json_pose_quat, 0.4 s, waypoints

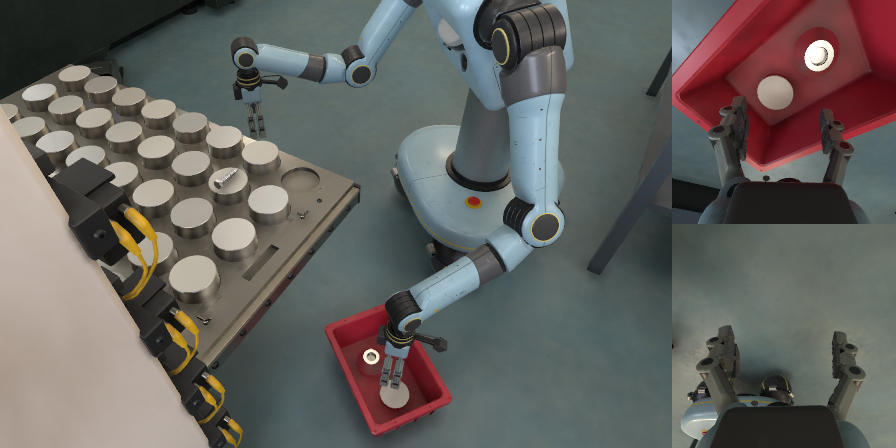R 628 -241 354, 0 0 -100, 0 -100 0, 104. L 409 480 122, 4 4 -100, -47 -88 -6, 83. Camera 652 953 1204, -15 -66 -74, -97 22 -1
{"right": {"position": [0.628, -0.241, 0.354], "rotation": [0.001, 1.000, 0.000, -0.001], "gripper": 0.104}, "left": {"position": [0.409, 0.480, 0.122], "rotation": [0.025, -0.970, 0.240, -0.014], "gripper": 0.083}}

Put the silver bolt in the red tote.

{"right": {"position": [0.628, -0.241, 0.355]}, "left": {"position": [0.413, 0.450, 0.203], "rotation": [-0.002, -0.991, 0.131, -0.002]}}
